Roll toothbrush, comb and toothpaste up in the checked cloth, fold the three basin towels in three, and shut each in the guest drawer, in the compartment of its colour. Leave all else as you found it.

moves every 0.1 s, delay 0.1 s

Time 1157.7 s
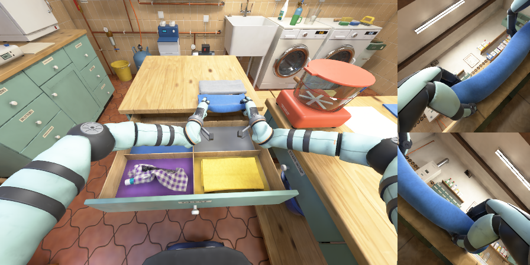C550 R556604372487554583498416554012t514529603i517553605m503555605e607560279 L509601373524556579483583447017t513475604i518447605m503443605e439562293 E497534

Rt500505499i500496499m500498500
Rt500505499i500495499 Lt500493498m500502499
Rm500498500
Rt500506498m500497499 Lt500492498i500506499
Ri500494498
Rt500507498
Li500507498m500502500
Lt501492498
hold
R500497499499500500500 L499497499499500500500t501491498
R500492500496500500500 L498491500497499501500m500502499
R500486501494500499500 L498485500494498502500
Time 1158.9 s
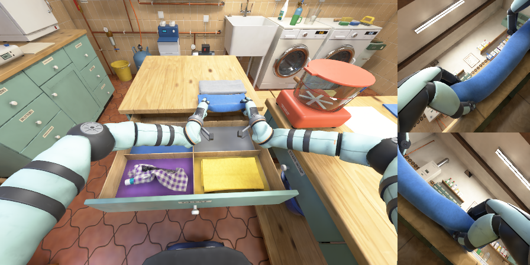C550 R556603372487554583498416555008t514531603i518552605m503552604e607559279 L509601373524556579483583446012t513472604i518448605m504446605e439562293 E497534

R499482501493500499500 L500482500492498502500i500507498m500503499e501478503
R498481501492500499500 L500482500492498502500t500491497
R499481501491500498500i499494498e498477503 L500482500492498503500
R499481501491500498500e497476503 L500481501491497503500i499507498
R499477501489500498500e497472502 L499478501489496502500
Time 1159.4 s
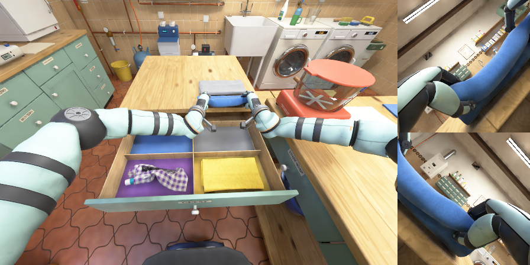C550 R556596373488566574497425566008t514531603i518552605m503552604e608549279 L509593374519568571481574435011t513472604i518449605m503448604e438551295 E497534

R499475500487500498500m500498500e496468502 L499474499487495503500i499507498
R500472499486500498500 L500472499486495504500
R498470498486500498500 L499472498486495503500e510469497
R492473491488500498500i500494499 L492476491488496502500e501471495
R486480484490500499500t500507498 L485482483491496501500
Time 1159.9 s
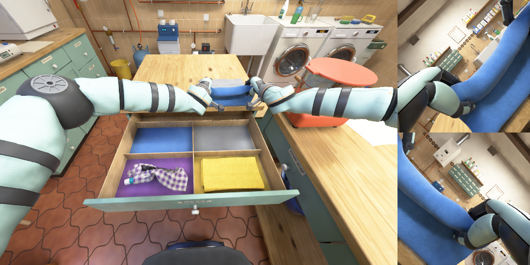C551 R555582372490582556495443582007t514531603i517551604m503551605e606530278 L509580373509583554484555418011t513473604i518450605m503448604e441534294 E497534

R483483482491501499500 L482484482492496501500t501490497
R480485482492500498500i500494498m500498499 L481487484492497502500
R472492484495500499500t500508497 L472494486494497501500
R464499487 L463501488e470494494
R460503488498500499500i499494498 L459505487498498500500
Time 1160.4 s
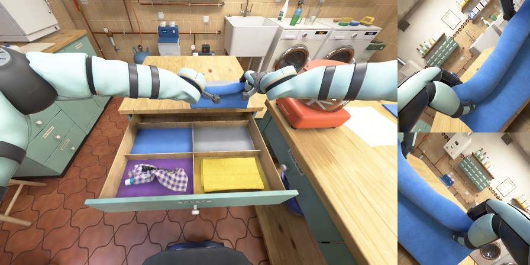C550 R545575363491589544494456589007t514530604i518550605m503551604e601520279 L498574365504591542488542410011t513473604i518450605m503448604e431525292 E497534

R459503488e474498516 L458505486
R460503486499500500500e474498515 L459503486499498501500
R461505484e473500515 L459502486499498501500
R462506484499500500500e472502514 L459504486498498500500
R462505487e470502513 L460506488498498500500
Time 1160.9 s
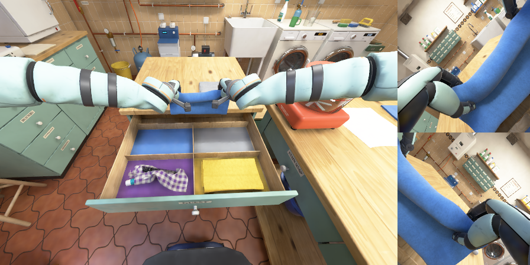C550 R523578357492591542494458590007t514530604i517550605m503550604e588519287 L476577359503591541491541409011t513473604i518450605m503448604e412523286 E497534

R464509493 L463509493
R468514498 L466512498
R469515499 L468512501500499501500
R469514499 L468512502e485507491
R470512500e469512508 L468513502500499500500e486507491
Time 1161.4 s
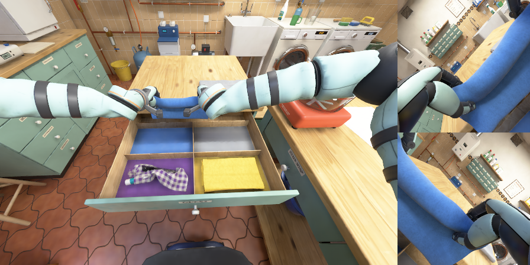C550 R503584354493591541494459591007t514530604i517550605m503550604e572523294 L456583356502592539493539408011t513473604i518450605m503448604e398525278 E497534

R470511502e468512506 L469512502500499500500
R468510502e468514504 L469512502
R468512501e468517503 L469513501500499500500
R469513502m500498500e467519502 L469513499
R471515504e469521500 L472514500500499500500
